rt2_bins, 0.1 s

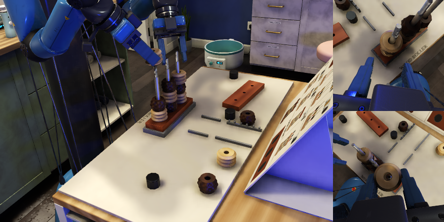R 495 -73 230, 27 56 -78, 91 -42 1, 44. L 424 79 153, 45 -31 -84, -57 -82 0, 52. Base. Camera 1149 -620 559, -64 58 -50, 70 71 -7

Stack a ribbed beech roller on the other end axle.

0 128 128 127 128 128 128 163 128 128 128 128 128 128 115 128 128 128
